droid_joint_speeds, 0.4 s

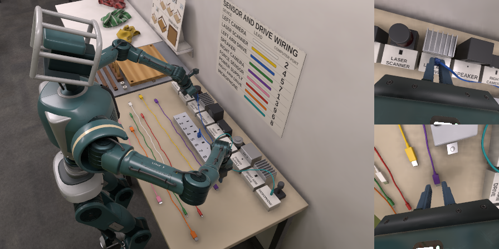R joints 79 51 -104 93 82 -69 -46, 464 -279 51, -2 -1 -100, 100 0 -2, 25. L joints 82 36 -104 78 61 -51 56, 632 217 94, 50 0 -87, 0 -100 -1, 12. Torso joints 440. Base. Camera -12 -936 1167, 33 64 -70, 89 -46 0

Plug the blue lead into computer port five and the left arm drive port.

[0.00, 0.00, 0.00, 0.00, 0.00, 0.00, 0.00, 0.77, -0.03, -0.05, 0.00, -0.09, 0.01, 0.04, -0.05, 1.00, 0.000, 0.000, 0.000, 0.000]
